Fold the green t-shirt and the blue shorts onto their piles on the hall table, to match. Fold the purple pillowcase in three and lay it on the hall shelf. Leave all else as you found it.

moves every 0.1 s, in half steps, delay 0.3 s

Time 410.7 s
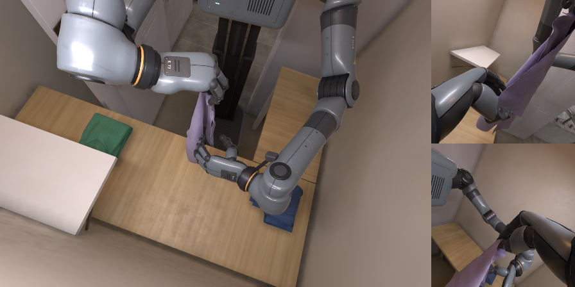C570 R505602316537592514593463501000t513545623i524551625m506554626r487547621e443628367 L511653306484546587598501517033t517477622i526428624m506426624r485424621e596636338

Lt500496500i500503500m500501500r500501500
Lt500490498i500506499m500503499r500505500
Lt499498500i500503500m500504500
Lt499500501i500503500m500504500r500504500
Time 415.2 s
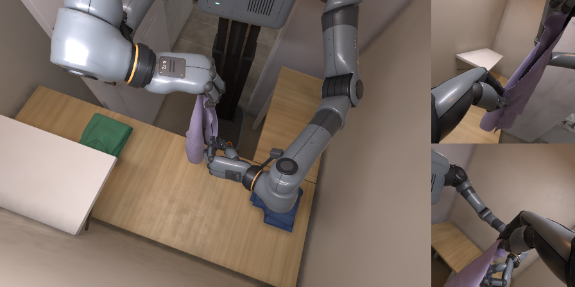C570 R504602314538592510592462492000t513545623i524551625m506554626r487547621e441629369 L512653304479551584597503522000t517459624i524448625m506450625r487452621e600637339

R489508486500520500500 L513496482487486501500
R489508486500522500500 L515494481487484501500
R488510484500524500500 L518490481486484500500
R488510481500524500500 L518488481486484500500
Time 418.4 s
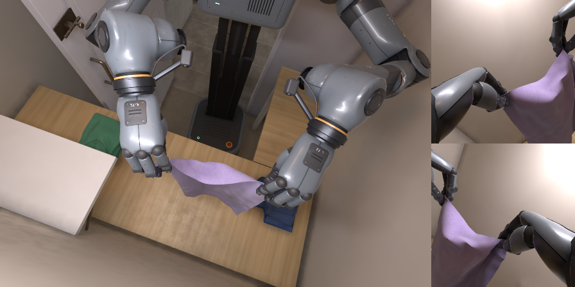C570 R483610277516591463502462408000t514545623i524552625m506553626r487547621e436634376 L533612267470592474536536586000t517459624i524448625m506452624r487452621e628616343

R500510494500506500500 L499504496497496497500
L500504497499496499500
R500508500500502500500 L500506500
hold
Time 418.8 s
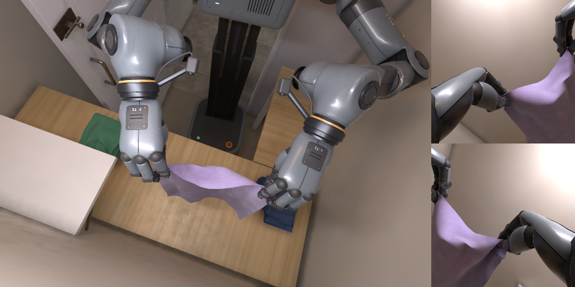C570 R483610275513591462495462408000t514545623i524552625m506553626r487547621e437634374 L533610265475592469532538587000t518459624i524448625m506452624r487452621e625615341

R499506501
hold
hold
R500508500
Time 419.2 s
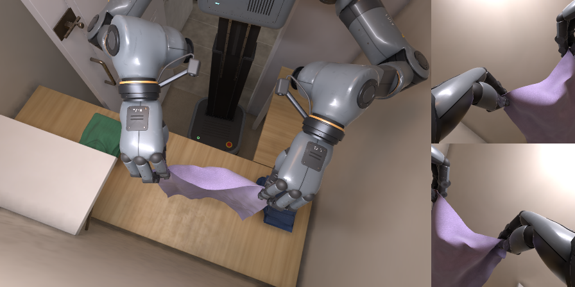C570 R483610275513591462494462408000t514545623i524552625m506553626r487547621e437634374 L533610265475592469532538587000t518459624i524448625m506452624r487452621e625615341

hold
hold
hold
hold
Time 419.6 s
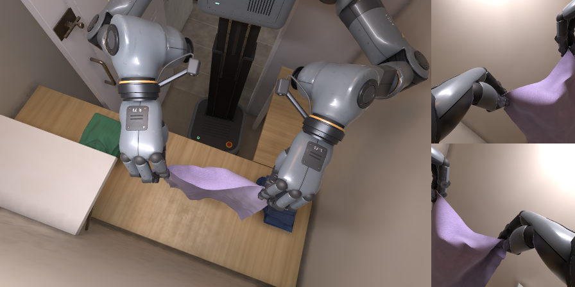C570 R483610275513591462494462408000t514545623i524552625m506553626r487547621e437633374 L533610265475592469532538587000t518459624i524448625m506452624r487452621e625615341

hold
hold
hold
hold
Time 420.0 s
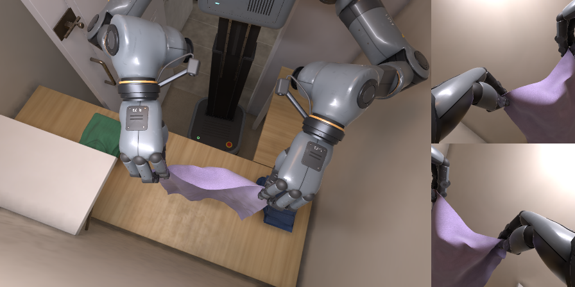C570 R483610275513591462494462408000t514545623i524552625m506553626r487547621e437634374 L533610265475592469532538587000t518459624i524448625m506452624r487452621e625615341

hold
hold
hold
hold
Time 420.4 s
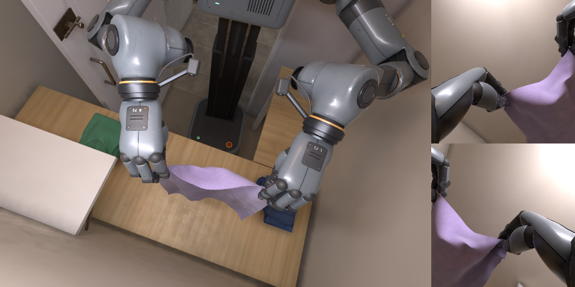C570 R483610275513591462494462408000t514545623i524552625m506553626r487547621e437634374 L533610265475592469532538587000t518459624i524448625m506452624r487452621e625615341

hold
hold
hold
hold
hold
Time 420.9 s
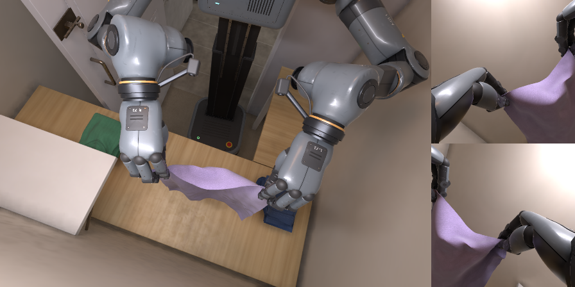C570 R483610275513591462494462408000t514545623i524552625m506553626r487547621e437634374 L533610265475592469532538587000t518459624i524448625m506452624r487452621e625615341

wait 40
R500510500 L500510500
R500518500e500512500 L500518500e501510501
R500530500e501524499 L500530500e500522500
R500540500e501534499 L500540500e500532500
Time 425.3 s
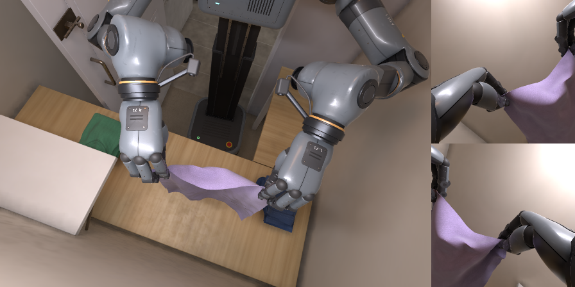C570 R483610275513591462494462408000t514545623i524552625m506553626r487547621e437634374 L533610265475592469532538587000t518459624i524448625m506452624r487452621e625615341

R500548500e500538500 L500548500e501538501
R500556500e498544504 L500556500e501544501
R500558500e498546504 L500558500e501546501
R501552501e500542500 L499550501e500542500
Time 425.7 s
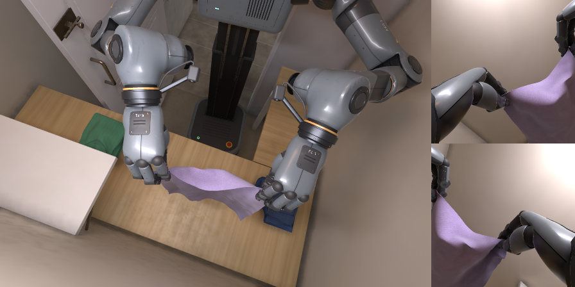C570 R483616275513591462494462408000t514545623i524552625m506553626r487547621e438638374 L533616265475592469532538587000t518459624i524448625m506452624r487452621e625620341

R500546503e500540500 L499546501e500540500
R499546501e500540500 L501546501e500540500
R500548500e500540500 L501548501e501540501
R500546500e501540499 L500548500e500540500
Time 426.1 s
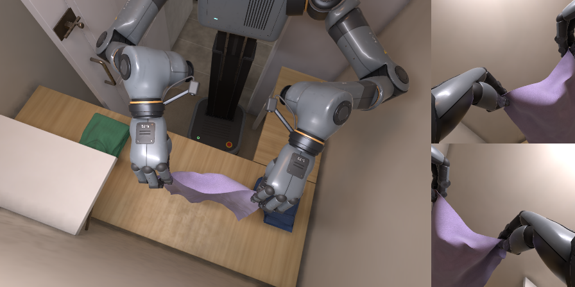C570 R483627275513591462494462408000t514545623i524552625m506553626r487547621e437648375 L533626265475592469532538587000t518459624i524448625m506452624r487452621e625629342

R500548500e500540500 L500548500e500540500
R500546500e500538500 L500546500e500538500
R500544500e500536500 L500544500e500536500
R501542501e500536500 L500542500e500536500
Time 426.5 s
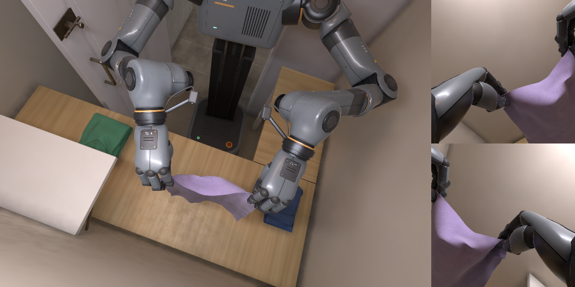C570 R483635275513591462494462408000t514545623i524552625m506553626r487547621e437657375 L533635265475592469532538587000t518459624i524448625m506452624r487452621e626638342

R501546501e500538500 L499546501e500538500
R500546500e500538500 L500546503e500538500
R500544500e500538500 L501544501e500538500
R500544500e500538500 L501544499e500538500
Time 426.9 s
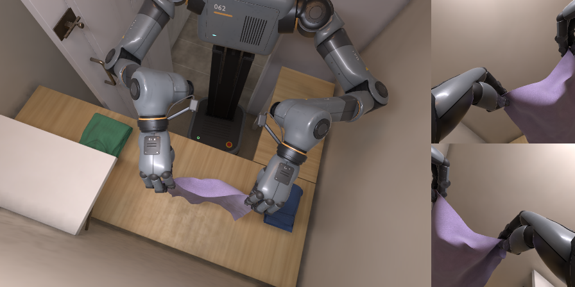C570 R483644275513591462494462408000t514545623i524552625m506553626r487547621e437665375 L533643265475592469532538587000t518459624i524448625m506452624r487452621e625647342

R500546500e500538500 L500546500e500538500
R500546500e500538500 L499546501e500538500
R499544501e500538500 L500544500e500538500
R499544501e500538500 L500544500e500538500
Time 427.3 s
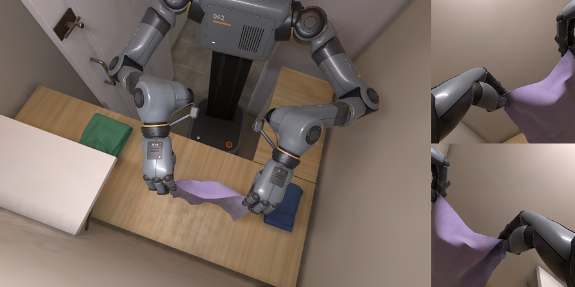C570 R483654275513591462494462408000t514545623i524552625m506553626r487547621e437676375 L533653265475592469532538587000t518459624i524448625m506452624r487452621e626657342

R501544501e500538500 L500544500e500538500
R501540501e500534497 L500540500e500534500
R500532500e500530494 L500532500e499530499
R500522500e499518496 L501522501e499520499
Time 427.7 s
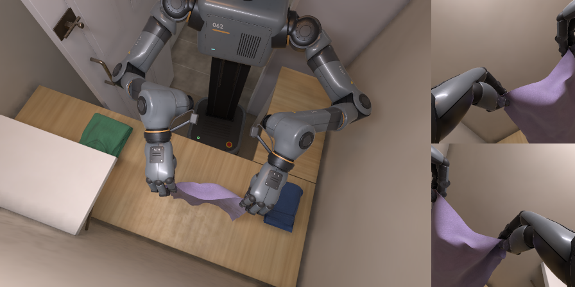C570 R483661275513591462494462408000t514545623i524552625m506553626r487547621e437682375 L533660265475592469532538587000t518459624i524448625m506452624r487452621e625664342

Re499506499
hold
hold
hold
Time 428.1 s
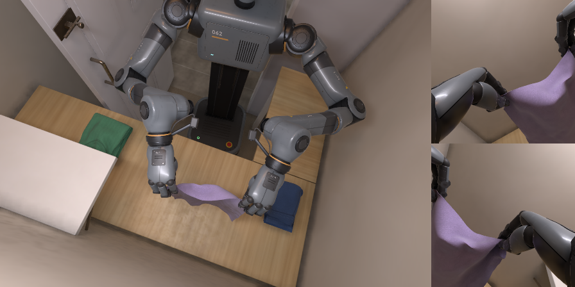C570 R483665275513591462494462408000t514545623i524552625m506553626r487547621e437689374 L533665265475592469532538587000t518459624i524448625m506452624r487452621e625670341

hold
hold
hold
L499508501
hold
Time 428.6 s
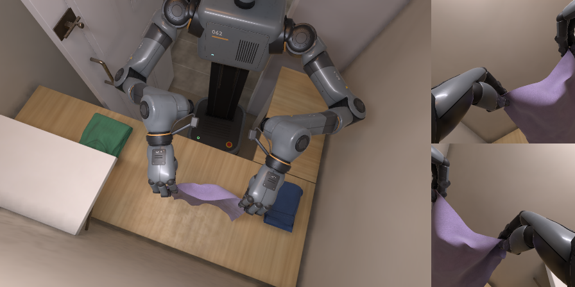C570 R483665275513591462494462408000t514545623i524552625m506553626r487547621e437689374 L533665265475592469532538587000t518459624i524448625m506452624r487452621e625670341

hold
hold
hold
hold
hold
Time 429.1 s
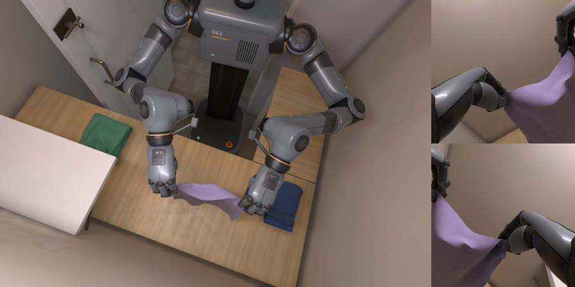C570 R483665275513591462494462408000t514545623i524552625m506553626r487547621e437689374 L533665265475592469532538587000t518459624i524448625m506452624r487452621e625670341

hold
R496508498 L496508496
R492508494500502500500 L492508488500502500500
R483510488501504499500 L488510481500504500500
R478512482503506500500 L481512474503504500500
R475512479503506500500 L475512468503506500500
R472514477503506500500 L473514465501508499500
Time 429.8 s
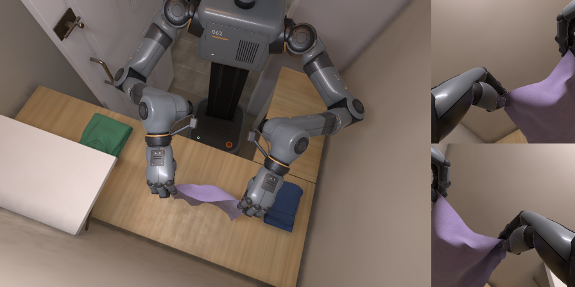C570 R482665274513592462493462408000t514545623i524552625m506553626r487547621e437688374 L532665263475592469533538587000t518459624i524448625m506452624r487452621e624670340

R468514475501508499500 L473514462501508499500
R465514475501508499500 L471514461503506500500
R467514476503508500500 L471514461503506500500
R471516478503508500500 L473516462501506499500
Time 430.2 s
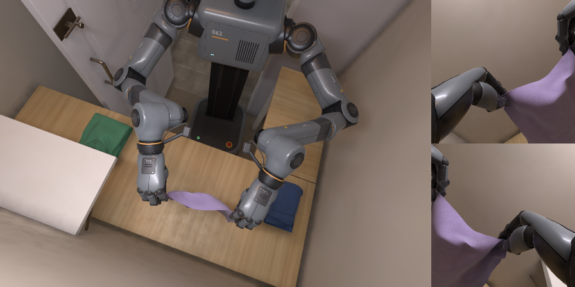C570 R476667269511592463489465407000t514545623i524552625m506553626r487547621e437687373 L526666256474593472537536586000t517459624i524448625m506452624r487452621e618670337

R475518479503506500500 L477516467501506499500
R478516482503506500500 L480516473501506499500
R483516488503504500500 L485516478501504499500
R490518493503502500500 L490516487501502499500
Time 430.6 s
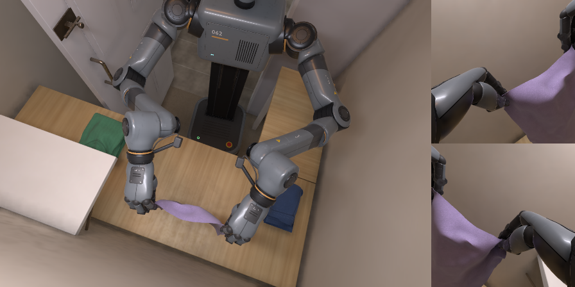C570 R468668264509593465483467407000t514545623i524552625m506553626r487547621e438685372 L520668247474593476542533584000t517459624i524448625m506452624r487452621e609668333

R496520498503502500500 L497518497503500500500
R501520504 L501524504503500500500
R504526510503500500500 L503528509501500499500
R505530514504500499500 L504530513503500497500
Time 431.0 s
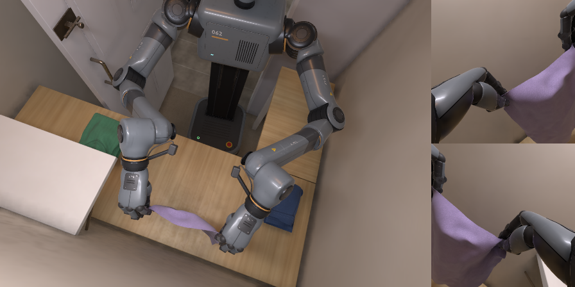C570 R465671262509594467481469407000t514545623i524552625m506553626r487547621e438684371 L517670243474594479545531584000t517459624i524448625m506452624r487452621e603667331

R505534517504500499500 L507532516e515506505
R507536519504500499500 L507536519504500499500e518510508
R508536520504500499500 L508538520e518512508
R506538521504500499500 L508538523504500499500
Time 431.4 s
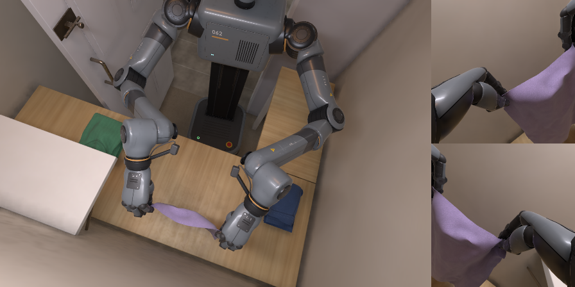C570 R466675264509595469481471406000t514545623i524552625m506553626r487547621e438686372 L518674245475595480545529584000t517459624i524448625m506452624r487452621e604668332

R506536524504500499500 L506538524
R508536526504500499500 L506534524503500497500
R508536526504500499500 L508534526504500496500
R509534527506500500500 L508536529504500499500
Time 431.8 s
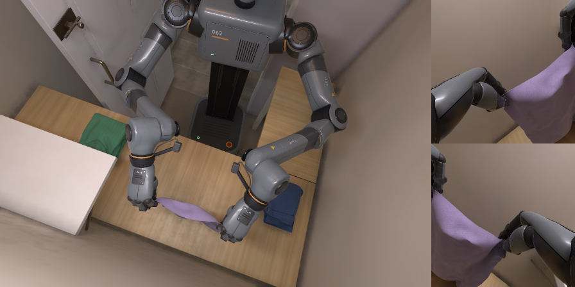C570 R468682268510595472481474405000t514545623i524552625m506553626r487547621e437690376 L519681250476596483545526585000t517459624i524448625m506451624r487452621e609671333

R510534531506500500500 L509538533504500499500
R513536534504500499500 L513536534504500499500
R515538536504500499500 L513536537506500497500
R513540537506500500500 L512538539
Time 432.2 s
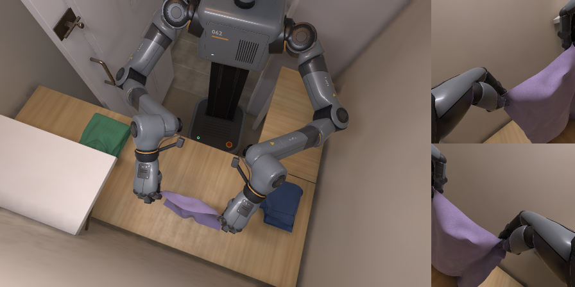C570 R469688275510596475481477405000t514545623i524552625m506553626r487547621e436694380 L521688256477596485546524586000t517459624i524448625m506451624r487452621e613674336

R514540539506500500500 L513538537503500497500
R514538539504500499500 L514536539506500497500
R513536537504500499500 L514536539506500497500
R512536536507500499500 L513538537506500497500
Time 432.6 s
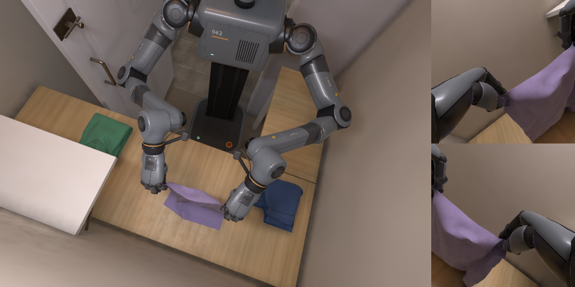C570 R472695283511597478481480404000t514545623i524552625m506553626r487547621e435699385 L524694264479597488546521587000t517458624i524448625m506451624r487452621e618678339

R512536536507500499500 L513540534506500497500
R513540534506500500500e494512525 L512540533506500497500
R512542536506500500500 L512542536506500497500
R513544537507500499500 L510542537504500496500e521504516
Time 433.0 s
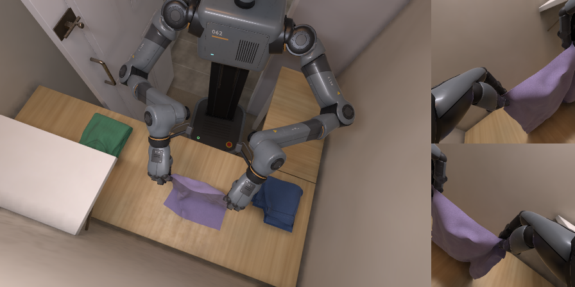C570 R476702292512598482480485403000t514545623i524553625m506553626r487547621e434705392 L528702274481598492546516587000t517458624i524448625m506451624r487452621e624681344

R514546539507500499500 L512544539506500497500
R513546540507500499500 L514544539506502497500
R514544541507500499500 L516546540507500496500
R516544540507500499500 L513546540507500496500
